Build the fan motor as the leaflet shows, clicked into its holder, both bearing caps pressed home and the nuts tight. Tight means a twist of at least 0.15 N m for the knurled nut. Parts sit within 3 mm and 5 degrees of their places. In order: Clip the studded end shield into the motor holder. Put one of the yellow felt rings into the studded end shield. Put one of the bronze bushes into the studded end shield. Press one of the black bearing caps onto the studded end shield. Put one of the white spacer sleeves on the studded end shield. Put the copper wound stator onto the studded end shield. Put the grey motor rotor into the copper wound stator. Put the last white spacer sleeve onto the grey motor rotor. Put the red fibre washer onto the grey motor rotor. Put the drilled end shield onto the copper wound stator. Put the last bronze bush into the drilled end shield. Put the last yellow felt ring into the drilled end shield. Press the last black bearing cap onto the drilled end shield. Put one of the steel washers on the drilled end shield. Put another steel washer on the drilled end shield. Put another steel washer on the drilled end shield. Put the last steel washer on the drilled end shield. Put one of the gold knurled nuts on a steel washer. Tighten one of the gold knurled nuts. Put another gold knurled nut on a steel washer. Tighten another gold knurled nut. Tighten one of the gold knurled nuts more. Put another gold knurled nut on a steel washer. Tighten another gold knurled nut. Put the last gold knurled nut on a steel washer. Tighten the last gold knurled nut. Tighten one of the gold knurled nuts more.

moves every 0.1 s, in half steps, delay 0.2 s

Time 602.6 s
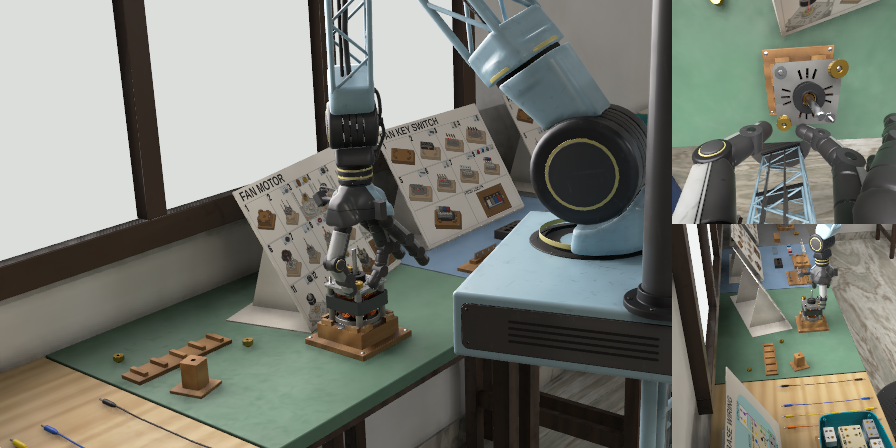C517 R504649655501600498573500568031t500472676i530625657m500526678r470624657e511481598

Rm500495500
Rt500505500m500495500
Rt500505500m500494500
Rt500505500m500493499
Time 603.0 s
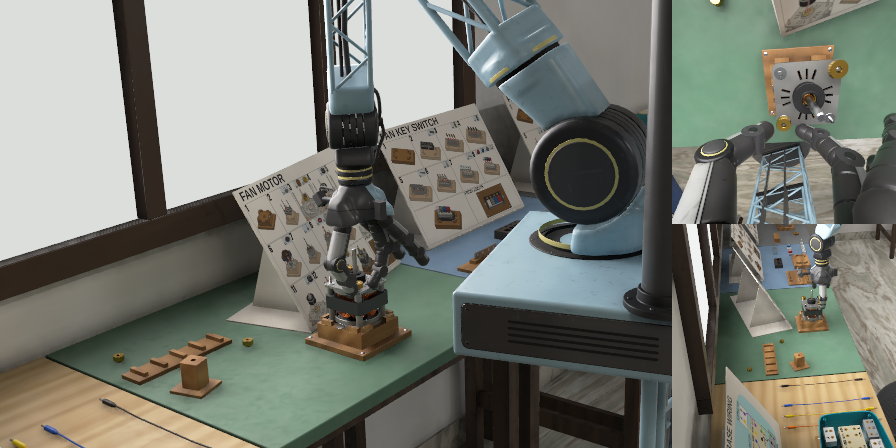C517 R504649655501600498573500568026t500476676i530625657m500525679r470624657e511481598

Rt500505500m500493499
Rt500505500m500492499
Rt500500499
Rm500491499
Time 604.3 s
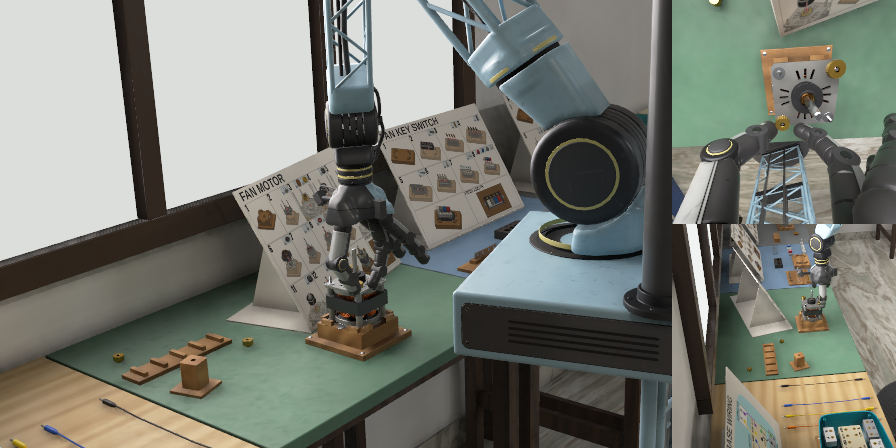C517 R504649656502600498573500568021t500479676i530625657m500523680r470625657e511480598

Rt500504499i500497503m500488496r500497502
Rt500508497i500494505m500483493r500493506
Rt500510496i500493506m500479492r500492506
Rt500508497i500492506r500492506
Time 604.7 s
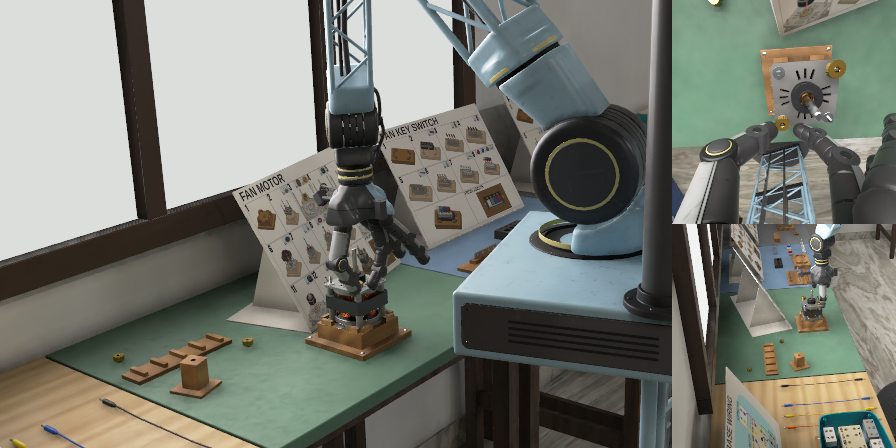C517 R504649655501600499573500568016t500481675i530623658m500520679r470622658e511481598

Ri500492506m500490496r500492506
Ri500492506r500492505
R490500511503528501500i500492505m500490497r500492505
R492500510503564501500i500492505r500492505
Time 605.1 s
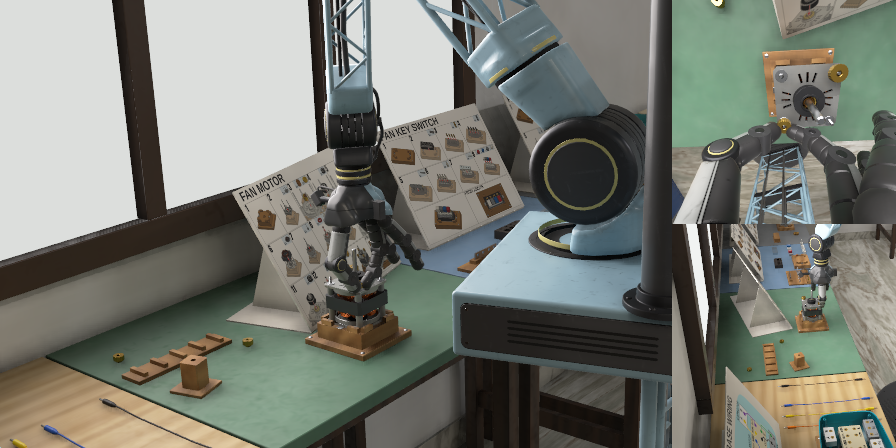C517 R503649656500600499572500569005t500484674i530614666m500513676r470613666e511480598

R493500510503586501500i500492505r500493504
R496502506501592502500i500492505r500493504
R498502505500594500500i500492504r500493504
R499502507500594500500r500494503
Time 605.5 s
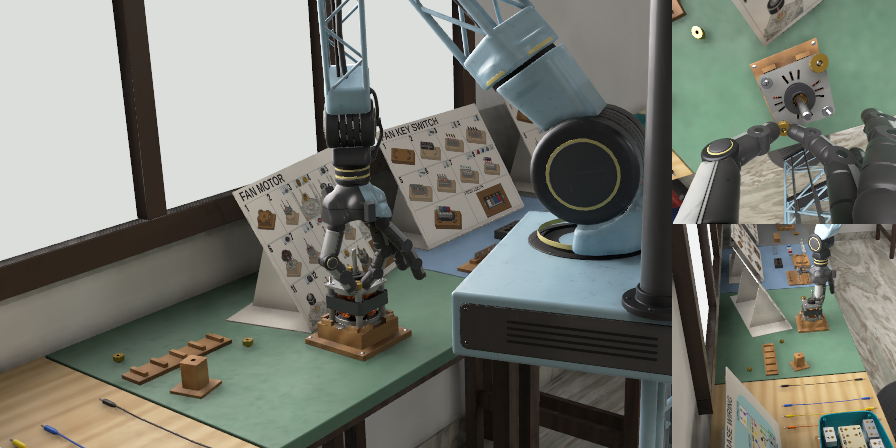C517 R502649656500600500596500529008t500483675i530604672m500514677r470603672e505483593

R500502504500594500500i500496502r500495503
R501504506500592500500i500497501
R500504504502566499500r500498501
hold
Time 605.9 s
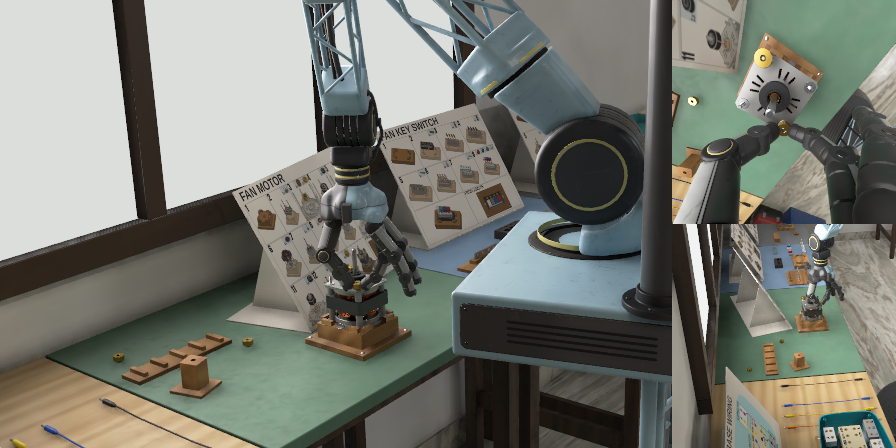C517 R502649657499600499592500462008t500483675i530597675m500514677r470596676e497487587

R500502500500506500500
Rt500506498m500489496
Rt500504499m500493497
Rt500502500i500502499m500497499r500502499
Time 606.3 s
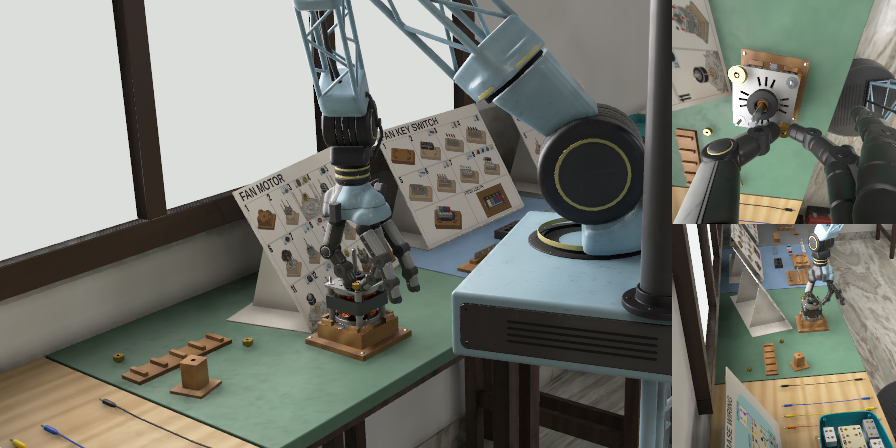C517 R502649657499600500582501443008t500483674i530595676m500515677r470595676e496488586

Rt500499500i500504498m500501500r500504498
Rt500498500i500507497m500502500r500507497
Rt500497500i500508496m500503500r500508496
Rt500497500i500509496m500503500r500509495
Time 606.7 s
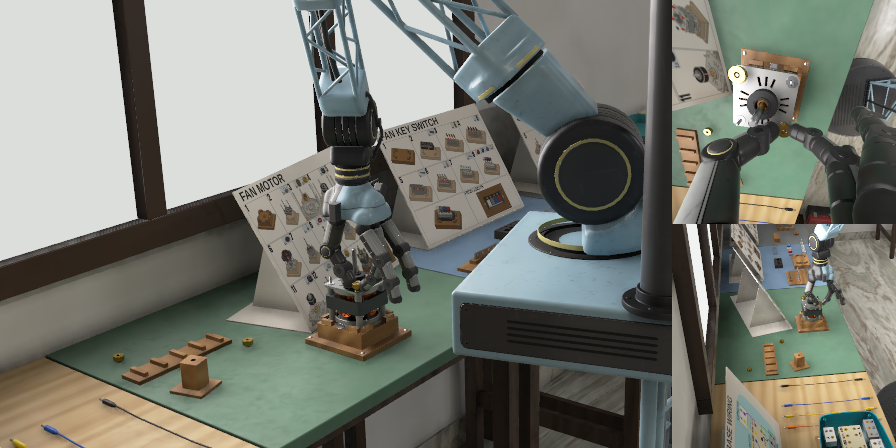C517 R502649657499600500583501444012t500482675i530597675m500517677r470597675e496488586

Rt500495500i500510494m500504500r500510494
Rt500491501i500513491m500506501r500514491
Rt500490502i500513490r500513491
Rt500490502i500512491r500511491
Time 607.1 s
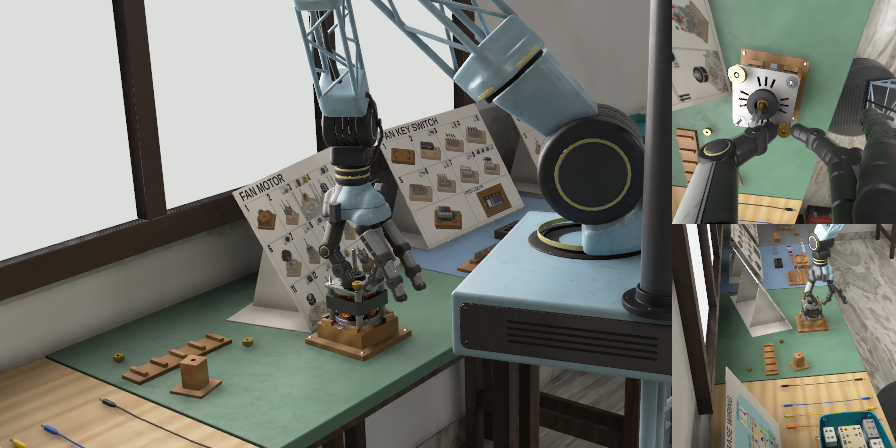C517 R502649657499600500583501444019t500479674i530609669m500521677r470609669e496489586

Rt500492502i500508494r500508494
R501502502500474500500t500493502m500501500r500505496
R499504503500436500500t500494502i500502498r500503498
R500504500499414498500
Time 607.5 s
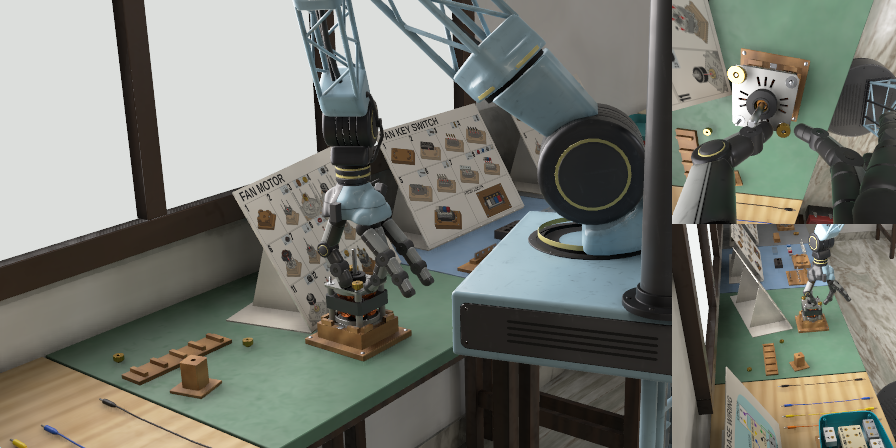C517 R502649657499600500584501445029t500472675i530623658m500524678r470623658e497488587

R499504498499408498500
R498504496499408498500t500497501
R500502500500410500500t500502500
R500498500500410500500t500504499
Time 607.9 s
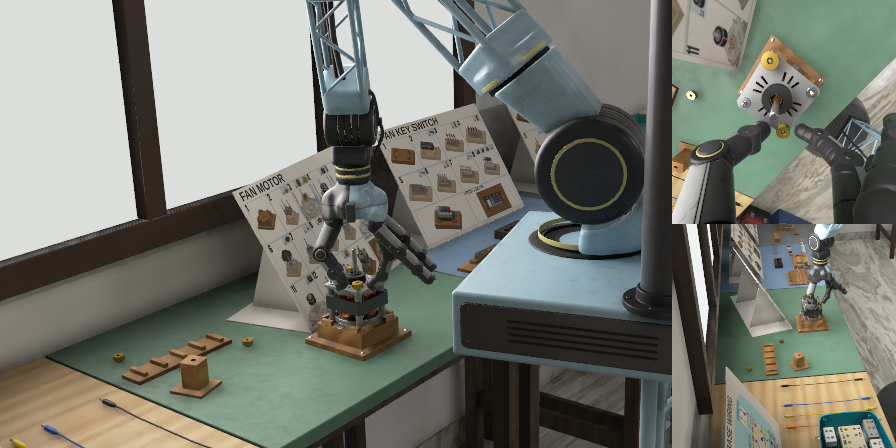C517 R502649657500600500600500505034t500468677i530624657m500525678r470624658e504484593

R499498503500410500500t500505499r500501499e529486526
R495498509501436502500
R491498513501472502500
hold
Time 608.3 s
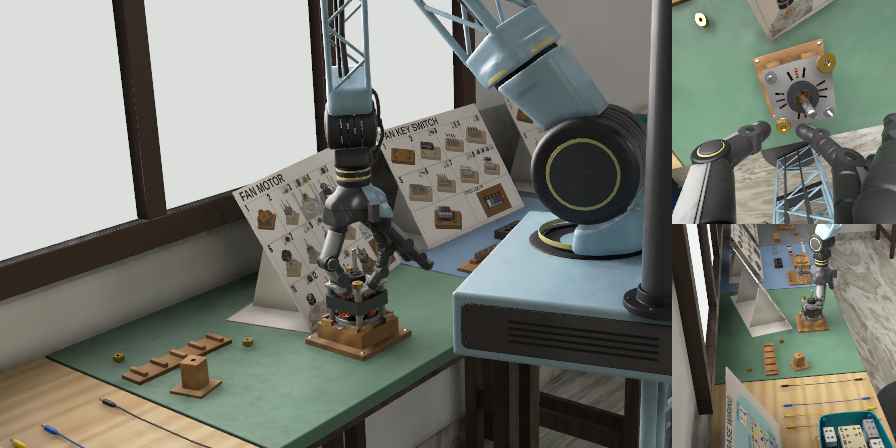C517 R504649655501600499575500567031t500472676i530625657m500526678r470623658e511480598

R485498516503498503500r500502498
Rm500499500
Rt500501500m500498500
Rt500504500m500495500r500502498
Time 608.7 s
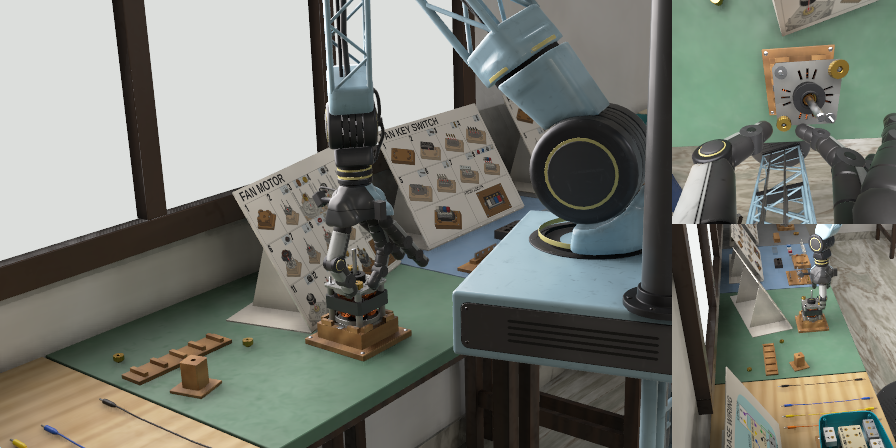C517 R504649655501600498573501568030t500472676i530625657m500526678r470623658e510481598

Rt500505500m500494500
Rt500505500r500502498
Rt500505500m500493499
Rt500505500m500492499
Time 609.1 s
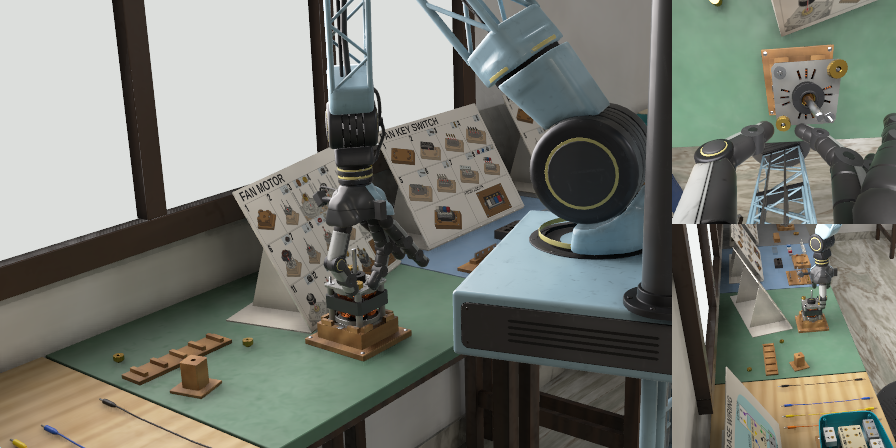C517 R504649655501600498574500568025t500476676i530625657m500524679r470622659e510481598

Rt500505500
R484500514t500501500m500492499
Rm500491499
Rm500490498
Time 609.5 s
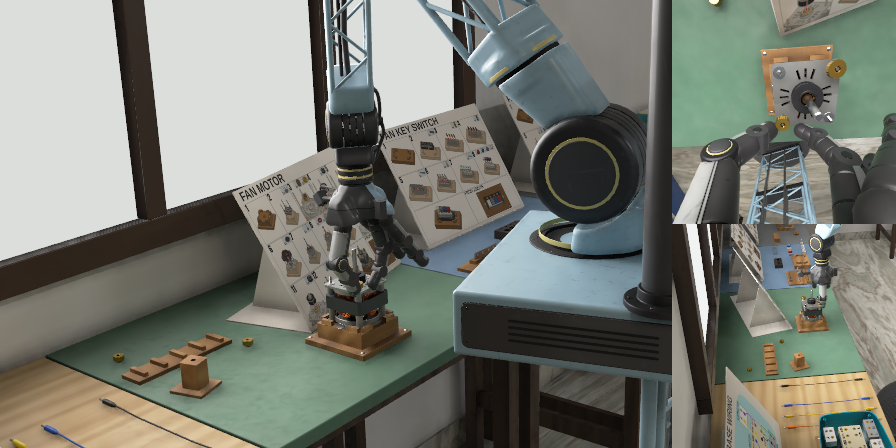C517 R504649655502600498574500568021t500480676i530625657m500524680r470622660e510481598

Rm500490498
Rm500489498
hold
hold
Rm500488498
Rt500501499
hold
Rm500487497
Rt500501500
Rm500487497
Rm500487497
Rm500486497
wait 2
Rt500502499m500489496
Rt500505498i500498502m500485494r500502498
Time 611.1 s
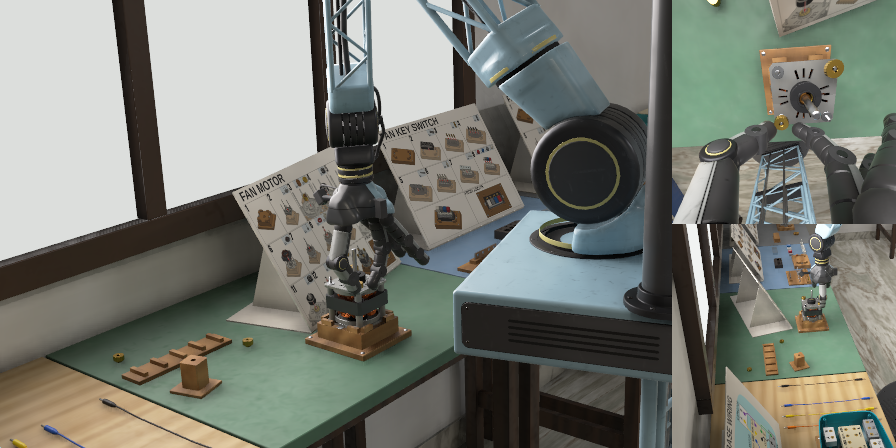C517 R504648656502600499574499568020t500478677i530625657m500521682r470622660e510481597

Rt500509497i500494505m500479492r500498501
Rt500511496i500493506m500475490r500494505
Ri500492506r500493506
Ri500492506r500494504
Ri500492506r500495503
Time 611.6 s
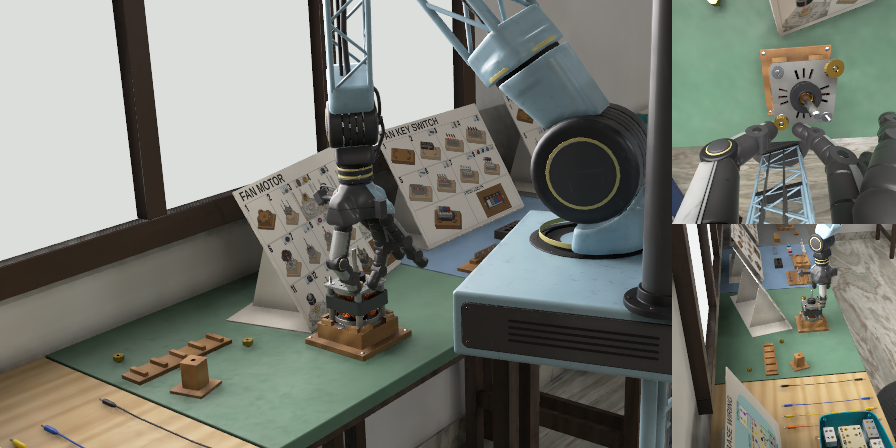C517 R504649656502600499573499568018t500480676i530618663m500521681r470615666e510481597

Ri500492505r500495503
Ri500492505r500493504
Ri500492505r500492505
Ri500492505r500493504
